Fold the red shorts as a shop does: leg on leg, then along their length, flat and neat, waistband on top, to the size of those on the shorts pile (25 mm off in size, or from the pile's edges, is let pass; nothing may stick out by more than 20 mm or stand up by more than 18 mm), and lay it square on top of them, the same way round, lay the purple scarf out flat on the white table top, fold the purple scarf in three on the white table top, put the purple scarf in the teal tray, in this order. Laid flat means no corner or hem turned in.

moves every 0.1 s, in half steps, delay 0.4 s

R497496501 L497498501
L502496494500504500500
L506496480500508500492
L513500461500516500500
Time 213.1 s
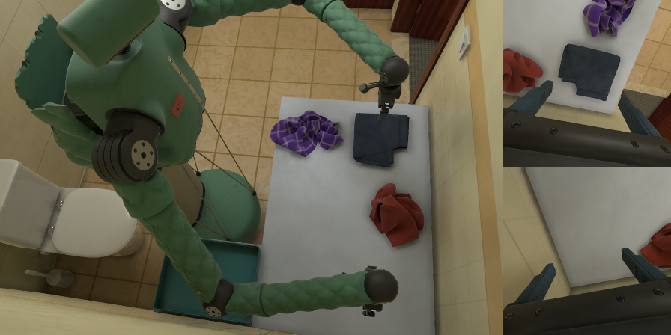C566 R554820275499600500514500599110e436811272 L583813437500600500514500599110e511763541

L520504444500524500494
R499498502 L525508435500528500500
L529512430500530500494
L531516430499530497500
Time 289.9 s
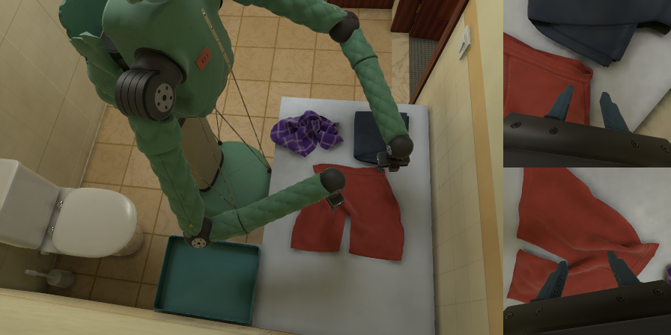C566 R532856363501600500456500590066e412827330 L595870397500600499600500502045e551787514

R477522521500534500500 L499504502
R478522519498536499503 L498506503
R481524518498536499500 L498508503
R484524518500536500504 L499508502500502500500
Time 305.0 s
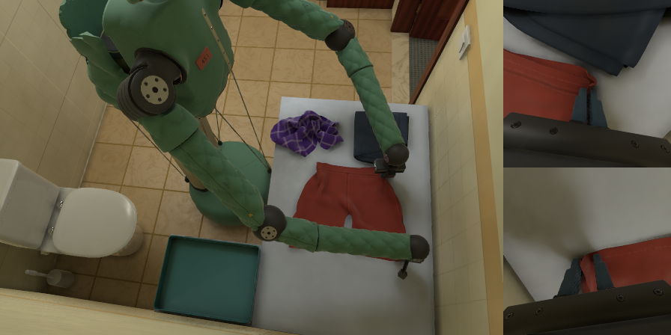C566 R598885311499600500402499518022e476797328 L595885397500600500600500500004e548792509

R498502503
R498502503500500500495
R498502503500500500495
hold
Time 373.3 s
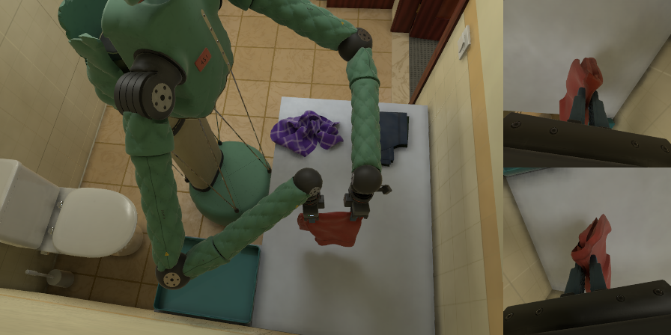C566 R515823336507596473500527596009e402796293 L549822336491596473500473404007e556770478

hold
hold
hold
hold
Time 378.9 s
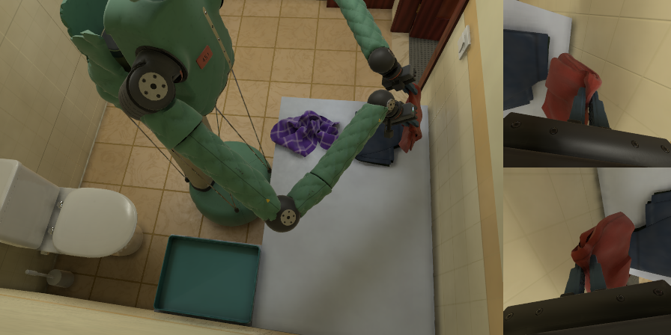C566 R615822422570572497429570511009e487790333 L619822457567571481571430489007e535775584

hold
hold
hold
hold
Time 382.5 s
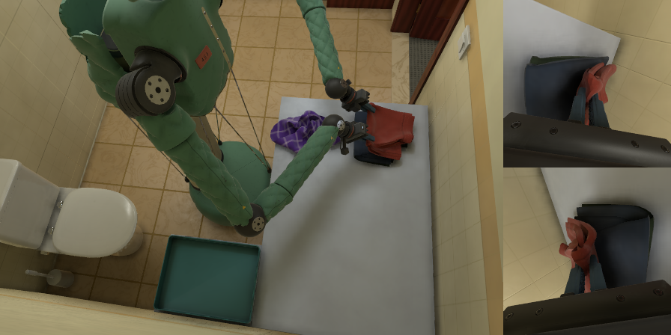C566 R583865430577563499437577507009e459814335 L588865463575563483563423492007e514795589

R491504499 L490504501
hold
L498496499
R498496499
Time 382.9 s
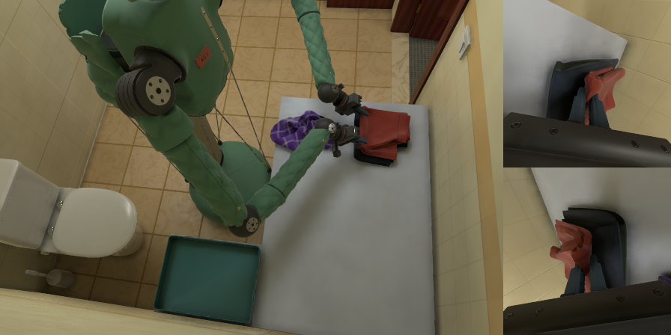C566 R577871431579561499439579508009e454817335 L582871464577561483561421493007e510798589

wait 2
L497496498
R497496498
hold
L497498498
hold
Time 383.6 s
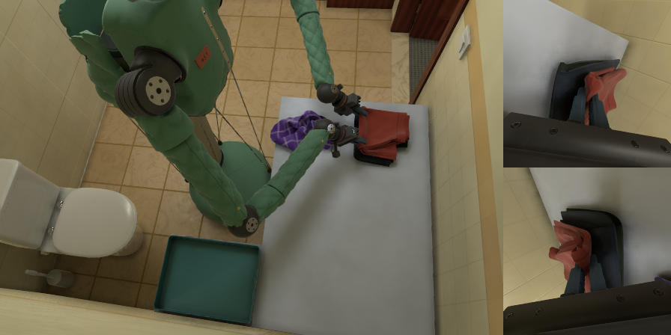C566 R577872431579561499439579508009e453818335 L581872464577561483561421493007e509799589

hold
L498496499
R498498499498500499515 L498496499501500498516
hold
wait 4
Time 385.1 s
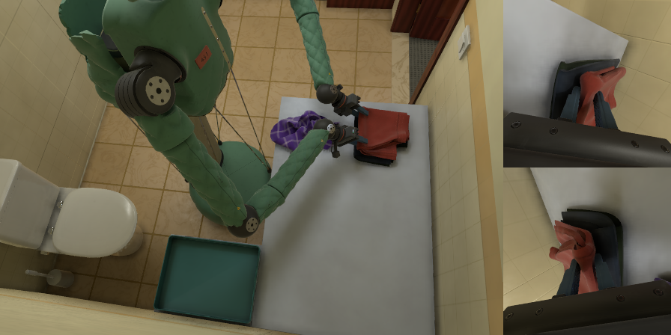C566 R576872430579561499439579507024e453818335 L581872464577561483561421493023e509799589

R477478502501500503500 L478478500501500503500
R485476497502502508505 L484476502500500507503e514482507
R489470488502504518500 L489470510502500518500
R488466478503504528504 L492464516505500529505
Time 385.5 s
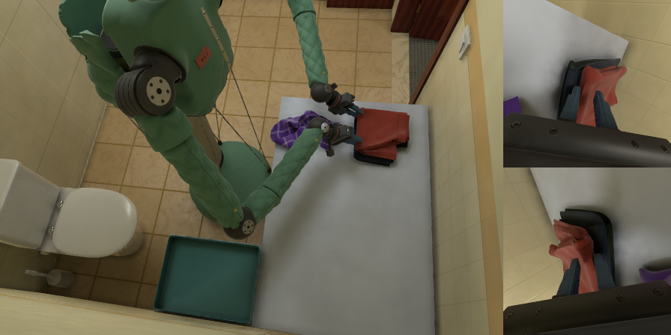C566 R570870431579561499439579507024e449819333 L574870464577561483561421493023e506799591

R485460469503504533500 L492458523505500532500
R482456462503504535500 L492452526505500532500
R483456460503504535500 L493454529504498534500
R487460461503504533500e532462476 L495458530505498532500
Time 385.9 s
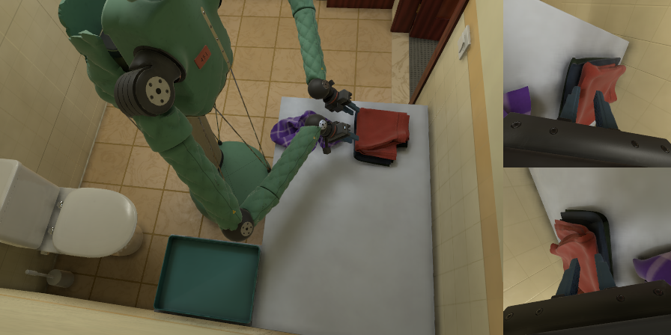C566 R566865431575566498434575509029e450817331 L571865466573566483566425492026e508795594

R492464461503502528500 L500460526505500529500
R500466460502500525500 L508466524504502527505
R503472459504500524505 L514470523503502521500
R506474461503500521500 L516472523504500519500
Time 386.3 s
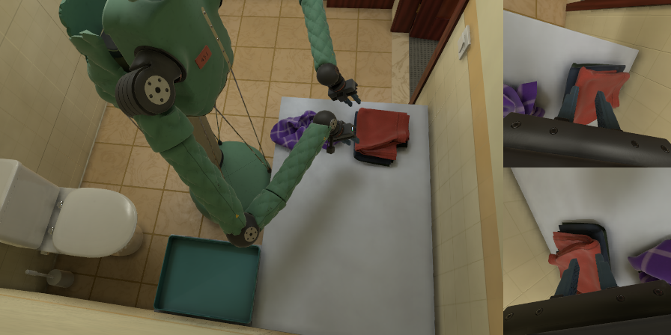C566 R564857424556582498418556512028e455810325 L570857471555582486582443490028e513785599

R505480470502500516500 L512480518503500517497
R505486477501500510497 L510486511501500513500
R502492487501500506500 L503492507
hold
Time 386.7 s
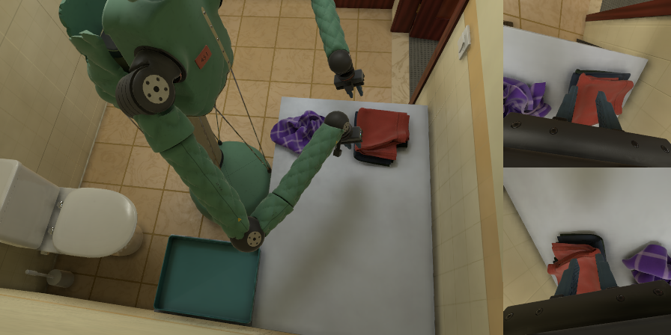C566 R564850415540592500409539514028e459803320 L572850477539592488591460488033e517776602

hold
hold
hold
hold
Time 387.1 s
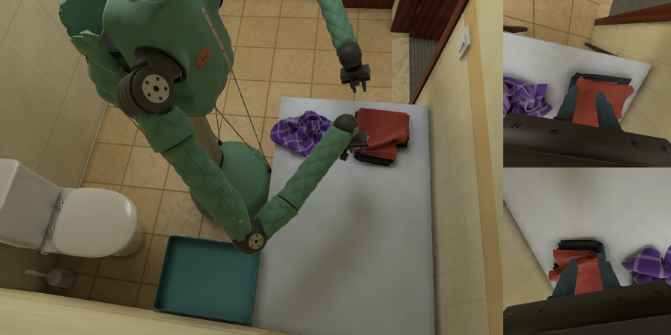C566 R565848411532595501406531514030e461800318 L574847480530595490594469488030e519773603

hold
R512500500503496499505
R529502502506494502508
R552502505512490503500
R568504509517484504507
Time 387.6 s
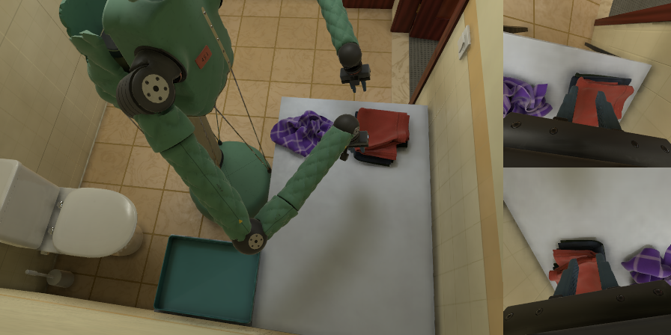C566 R565848411531595501406531514030e461800318 L574847480530595490594469488030e519773603

R576506511519482503500
R578508513521482504505
R574510515521482504500
R571512515520484506503
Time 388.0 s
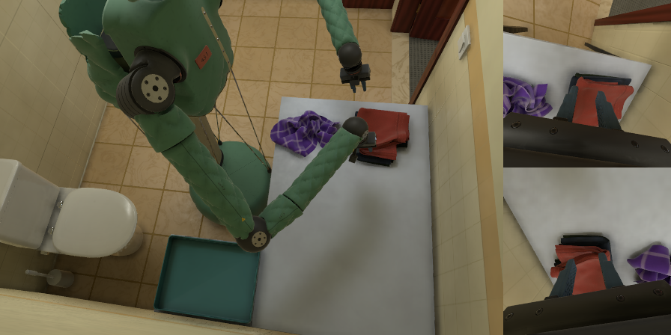C566 R574849412530595509405529511045e464799319 L574847480530595490594469488030e519773603

R571516520518484512500
R570518521515484517503
R568520523515484517500
R567522525515486517500
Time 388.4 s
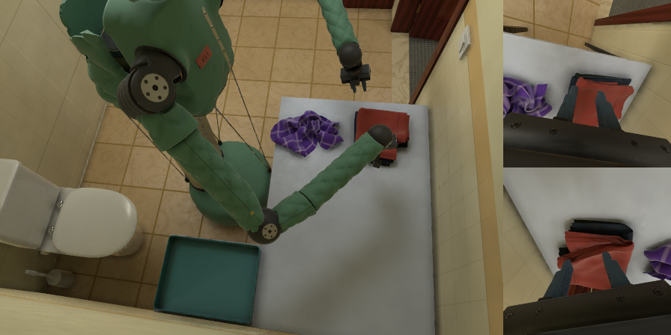C566 R591852415523594527403524501053e473798325 L574847480530595490594469488030e519773603

R562526529514486519500
R557524530512488518504
R541516525511490512500 L497496498
R525510516507494507500
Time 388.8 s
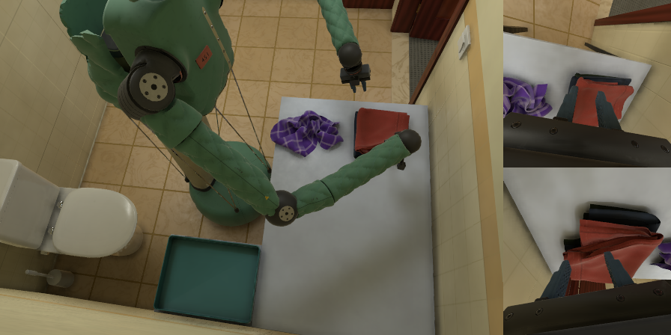C566 R607857419507591540401512492056e487795339 L574847480530595490594469488030e519773603

R510504507
R500498500500500500500
hold
hold
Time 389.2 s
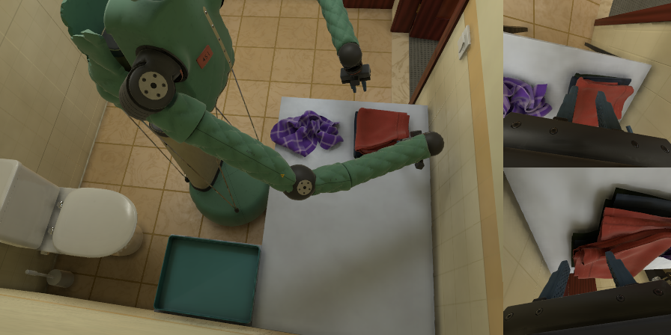C566 R618862425493587549401501484060e501790359 L574847480530595490594469488030e519773603

R499494502497504501500
R498492503496512502503
R497488505494520506500
R493486503493526507497
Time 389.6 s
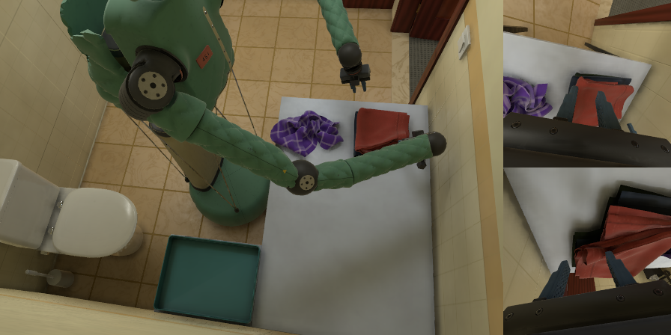C566 R619863426492587549401500483060e503789362 L574847480530595490594469488030e519773603

R494484506490530508500
R493486503490532508493
R492486505490534508500e508492505
R492488505492534509500
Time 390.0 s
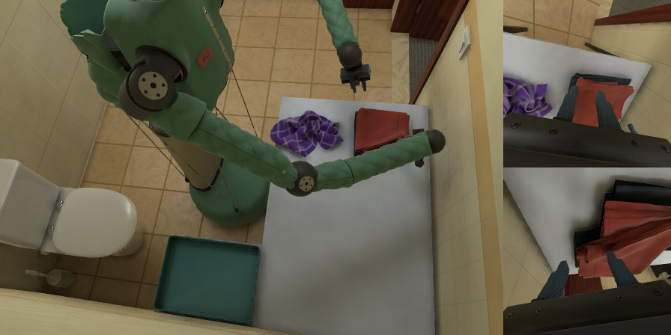C566 R619861427494588547400497494063e503790362 L574847480530595490594469488030e519773603

R494488506492532509500
R494490506490532508500
R492490505490532508503
R493490503492532509496
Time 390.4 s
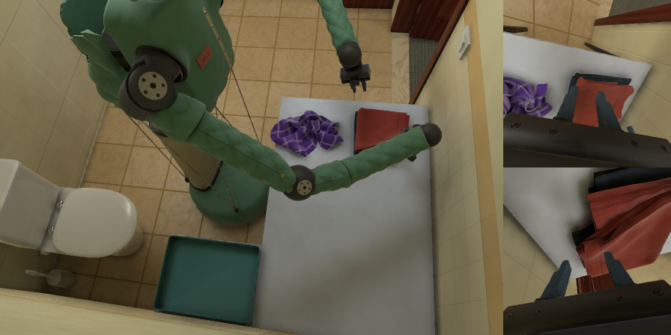C566 R618859428500591541402491519056e501790358 L574847480530595490594469488030e519773603

R493490503492532509500
R493492503490532508493
R492494505490532508500
R494494506489532510500
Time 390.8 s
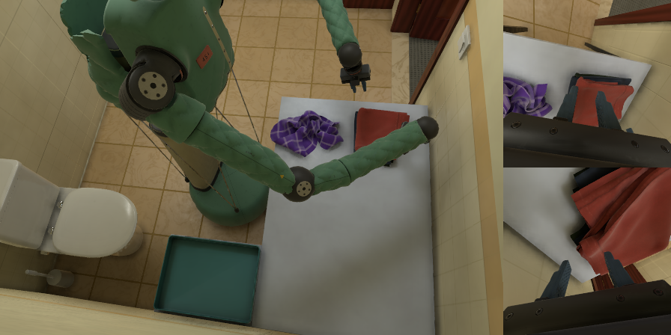C566 R617858429503594534410487542059e501790357 L574847480530595490594469488030e519773603

R495494504489532510500
R496494502490532508500
R494496501491532506500
R496498502492532505503e515492524
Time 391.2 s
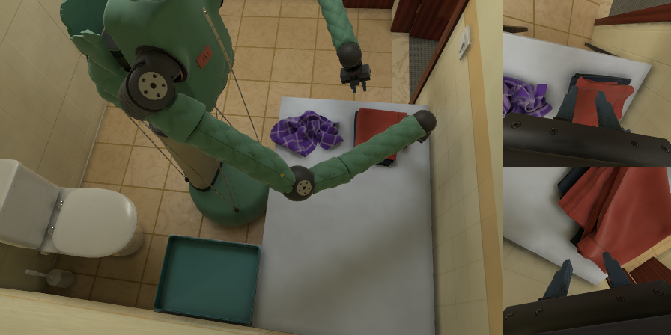C566 R617857430504596527424486564051e501791358 L574847480530595490594469488030e519773603

R496500502492532505500
R496500502492532505496
R497502505492530505500
R497502505492530505500
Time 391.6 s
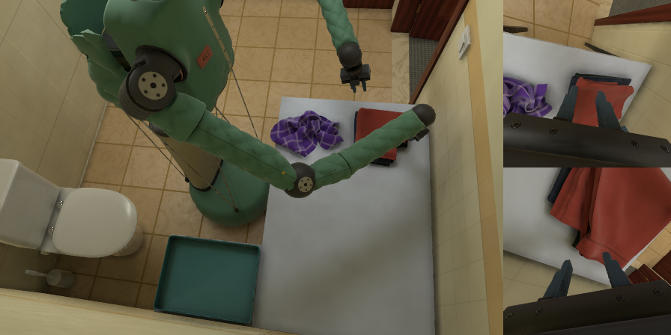C566 R616857431504598519443487581051e502791361 L574847480530595490594469488030e519773603

R497504505492530505500
R496506502492532505500
R496506502492532505500
R495506504492530505500
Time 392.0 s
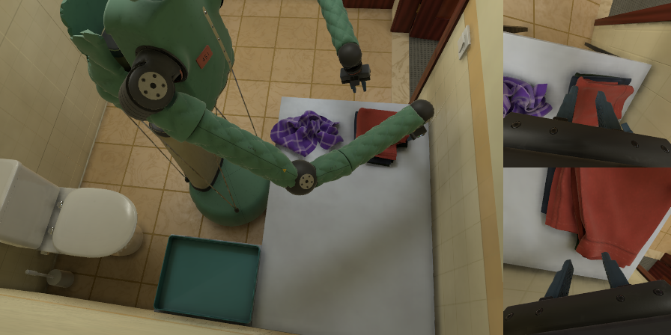C566 R616858432504599512463490593048e503791363 L574847480530595490594469488030e519773603

R496506502491530503503
R497508501492530502500
R497508501494524501500
R497510498496518502495
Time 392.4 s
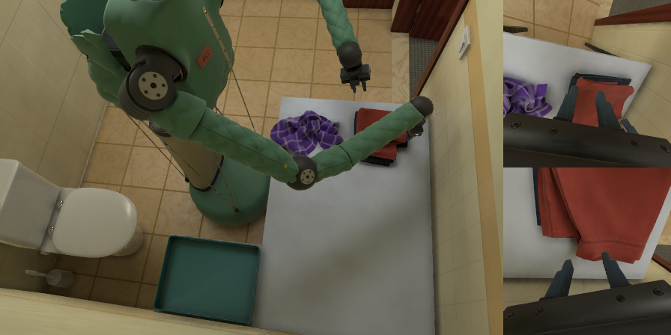C566 R616860433502600506487495599048e503791367 L574847480530595490594469488030e519773603

R497514498499512502500
R497520501500508500500
R497526501
R497528501500504500500
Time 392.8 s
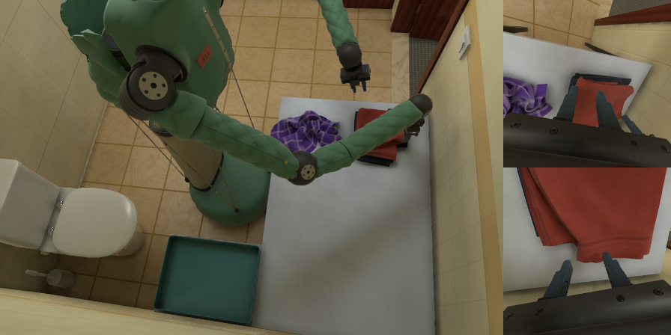C566 R616862433501600500507500600051e504792372 L574847480530595490594469488030e519773603

R498522499
R497514498500502500500
R497504498
hold
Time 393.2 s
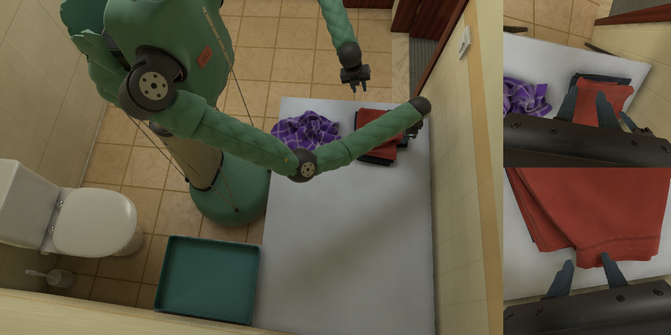C566 R616868433500600500512500599046e504793375 L574847480530595490594469488030e519773603

hold
hold
R497496498500500500490
R496496499500500500490
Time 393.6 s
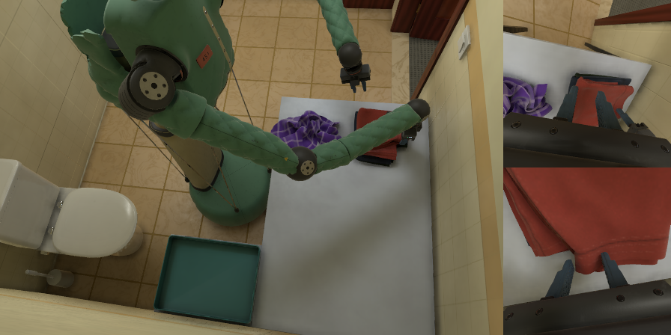C566 R616871433500600500514500599046e504794377 L574847480530595490594469488030e519773603

R496496499500500500490e513486516
R498496499501500498490
R499496497499500497490
R496498499500500500490
R496496499500500500490
R497496501500500500490
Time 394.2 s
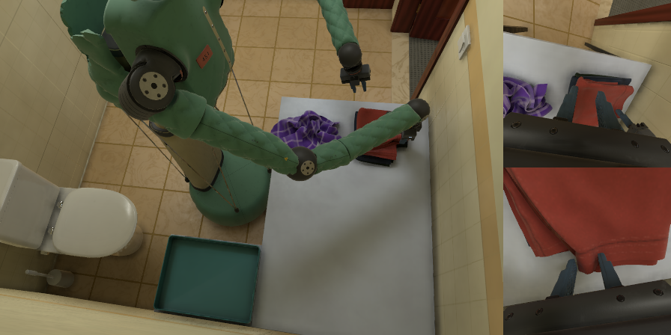C566 R616871434499600499513501599036e504794376 L574847480530595490594469488030e519773603

R497496501500500500490
R497496501500500500492
R497496498500500500492
R497496498500500500495
